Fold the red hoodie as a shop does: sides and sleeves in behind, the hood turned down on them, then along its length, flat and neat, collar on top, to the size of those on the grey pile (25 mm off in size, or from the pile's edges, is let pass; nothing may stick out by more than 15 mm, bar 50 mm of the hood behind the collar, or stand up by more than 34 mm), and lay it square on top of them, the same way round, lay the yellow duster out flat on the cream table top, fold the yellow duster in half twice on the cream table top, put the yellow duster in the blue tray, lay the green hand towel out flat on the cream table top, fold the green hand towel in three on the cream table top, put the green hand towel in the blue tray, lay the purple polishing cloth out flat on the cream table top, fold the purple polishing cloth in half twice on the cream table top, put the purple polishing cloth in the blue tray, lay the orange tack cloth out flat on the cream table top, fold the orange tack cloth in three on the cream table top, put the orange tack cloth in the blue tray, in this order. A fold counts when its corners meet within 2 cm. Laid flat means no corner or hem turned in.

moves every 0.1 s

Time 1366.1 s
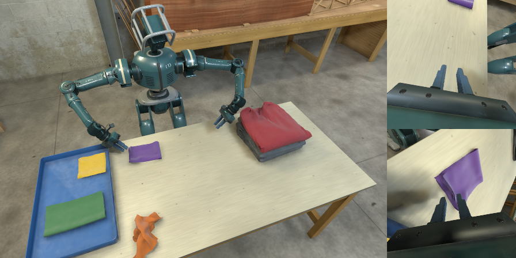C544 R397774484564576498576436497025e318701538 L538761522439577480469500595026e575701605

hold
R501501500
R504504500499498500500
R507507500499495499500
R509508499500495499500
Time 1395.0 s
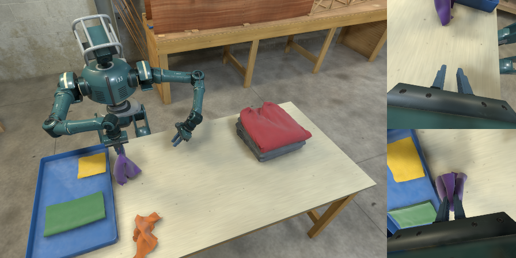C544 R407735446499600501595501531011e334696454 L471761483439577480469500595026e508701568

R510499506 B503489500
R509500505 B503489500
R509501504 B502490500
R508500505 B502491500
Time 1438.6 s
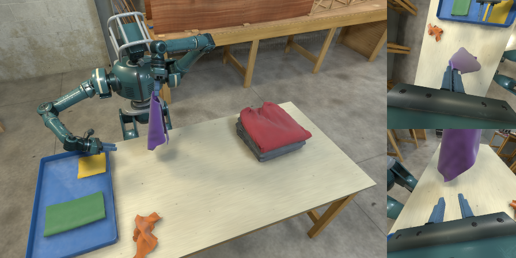C544 R396741460583546530547470417032e300710499 L457668479492588454465541584002e518636551

hold
hold
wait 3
R509506501506502498500 L500500500500506498500
R517511501511503495500 L499500499500513495500
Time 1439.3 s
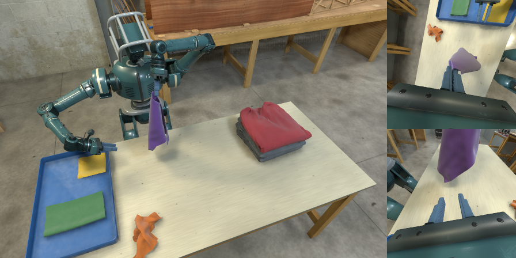C544 R397742460584544531545472415032e300711498 L457668479491588454469541585002e518637551

R519513501513504494500 L499499498500515494500
R518513501513504494500 L498499498499515494500
R517513501513504494500 L498499499499515494500
R517513501513504494500e510513495 L499499499500515494500
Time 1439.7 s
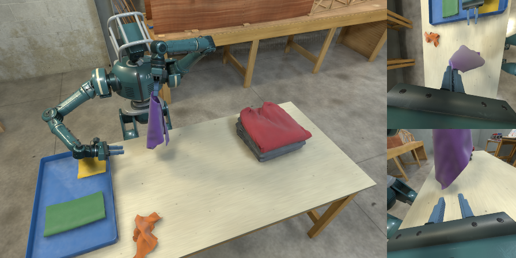C544 R405747461589532533539484409032e305719496 L456668478489589455490544589002e519639548

R517513500513504494500 L499500499500515494500
R516511499512504494500 L499500499499514495500
R510507499508503497500 L499500499499515495500e500502497
R503502500502501499500 L499499499500515494500
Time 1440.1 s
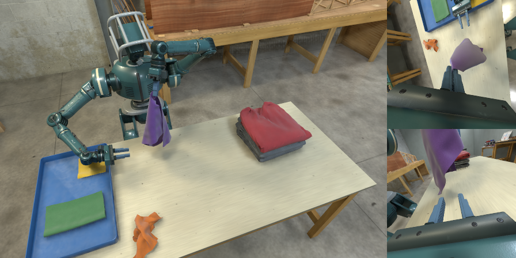C544 R412752461593517532533500406032e309724494 L456668478487590458517544588002e519640546

L499499499500515494500
L499500499500515494500
L499500499500514494500
L498499499499514494500
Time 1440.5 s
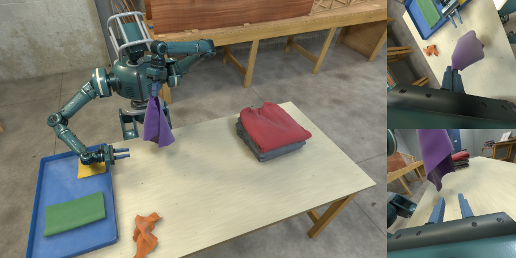C544 R412752461593517532533499406032e309725494 L455668477486591461541541582002e519641543

L498499499498515493500
L498499499497515493500
L498499500497515492500
L498499500497515492500
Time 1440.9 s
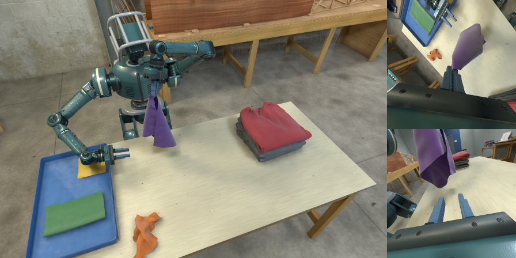C544 R412752461593517532533499406032e309724494 L454667477487591461563538568002e518642541

L498499499497515492500e497499499
L499500499497515492500
L499499500497515492500
L498499500497515492500
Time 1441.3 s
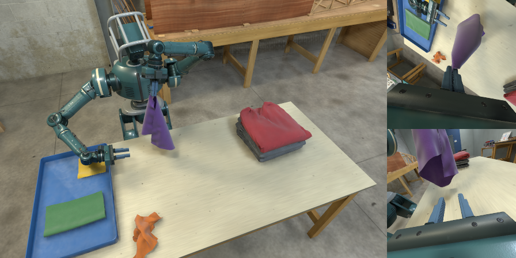C544 R412752461593517532533499406032e309725494 L454667477489591460579532552002e517642540

L498499500497514492500
L498499500497515492500
L498499499497515492500
L498499499497514493500
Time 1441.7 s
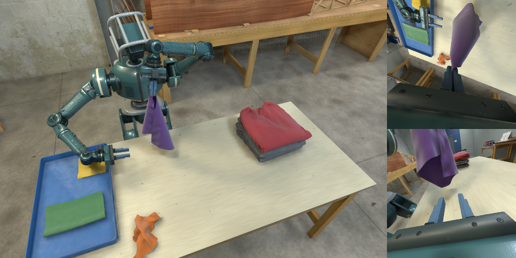C544 R412752461593517532533499406032e309725494 L453667477491590458593522528002e517642539

L499499499498508496500
L500500500
hold
L500500500500500500500
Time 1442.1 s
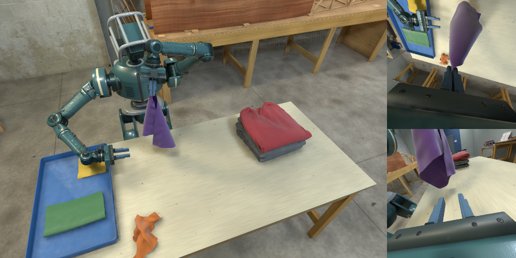C544 R412752461593517532533499406032e309725494 L452667477491590457596519521002e517643538

hold
hold
hold
hold
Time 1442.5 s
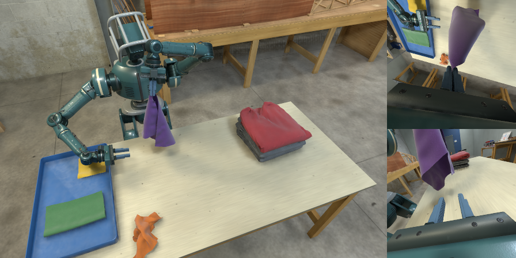C544 R412752461593517532533499406032e309725494 L452666477491590457596519521002e517643538

hold
hold
hold
hold
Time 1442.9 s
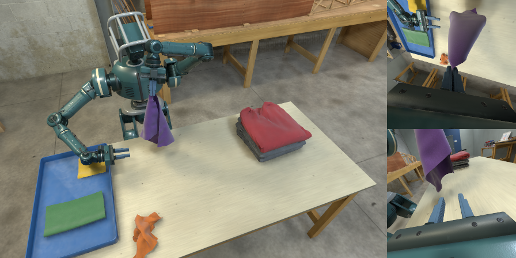C544 R412752461593517532533499406032e309725494 L452666477491590457596519521002e517643538

hold
hold
hold
hold
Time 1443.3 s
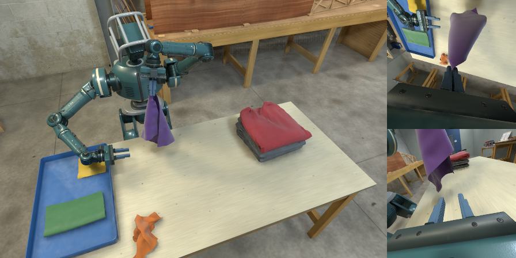C544 R412752461593517532533499406032e309725494 L452666477491590457596519521002e517643538

hold
hold
hold
hold
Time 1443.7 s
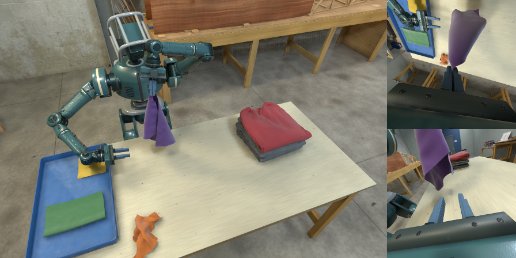C544 R412752461593517532533499406032e309725494 L452666477491590457596519521002e517643538

hold
hold
hold
hold
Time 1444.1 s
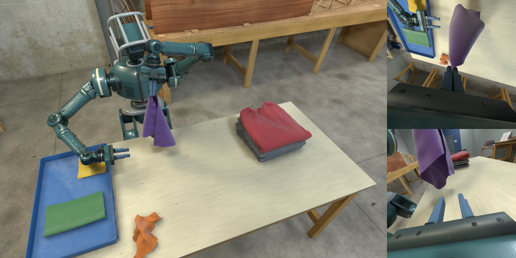C544 R412752461593517532533499406032e309725494 L452666477491590457596519521002e517643538

hold
hold
hold
hold
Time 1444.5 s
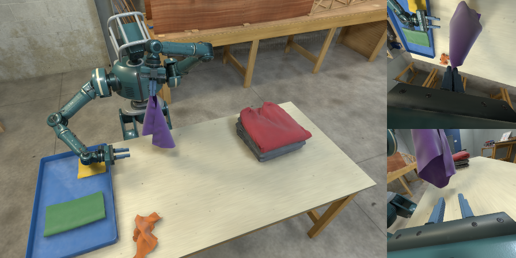C544 R412752461593517532533499406032e309725494 L452666477491590457596519521002e517643538

hold
hold
hold
hold
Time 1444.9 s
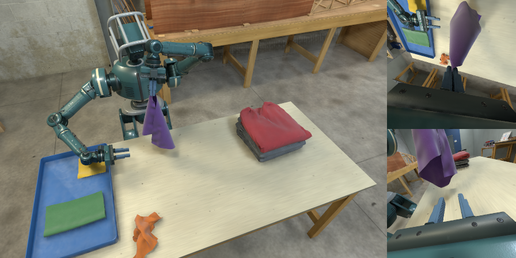C544 R412752461593517532533499406032e309725494 L452666477491590457596519521002e517643538

hold
hold
hold
hold
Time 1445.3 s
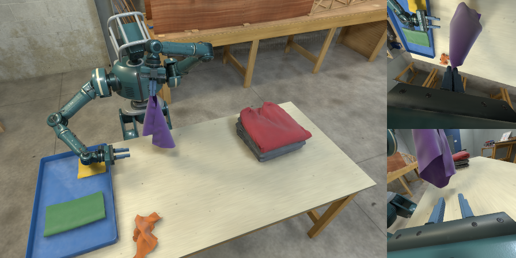C544 R412752461593517532533499406032e309725494 L452666477491590457596519521002e517643538

hold
hold
hold
hold
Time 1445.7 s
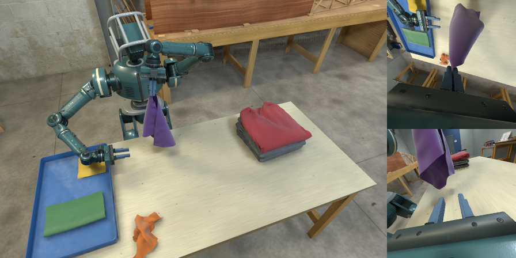C544 R412752461593517532533499406032e309725494 L452666477491590457596519521002e517643538

hold
hold
hold
hold
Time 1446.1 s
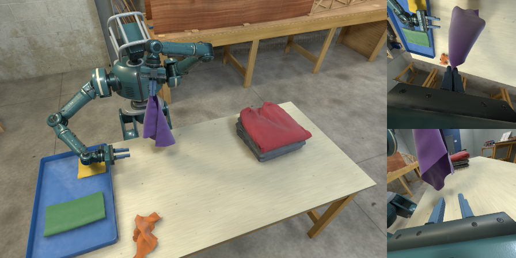C544 R412752461593517532533499406032e309725494 L452666477491590457596519521002e517643538

hold
hold
hold
hold
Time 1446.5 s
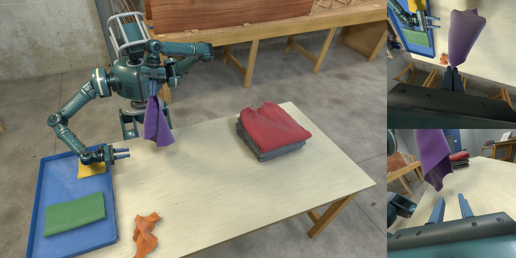C544 R412752461593517532533499406032e309725494 L452666477491590457596519521002e517643538

hold
hold
hold
hold
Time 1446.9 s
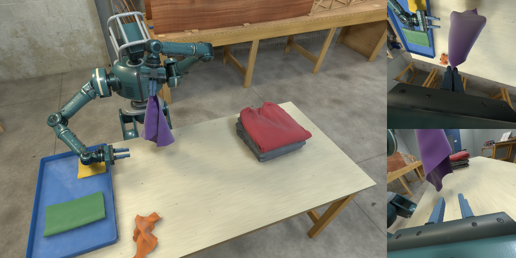C544 R412752461593517532533499406032e309725494 L452666477491590457596519521002e517643538

R519496503501500499500
R538493505501500498500
R545491506501500497500
R543490506501500497500
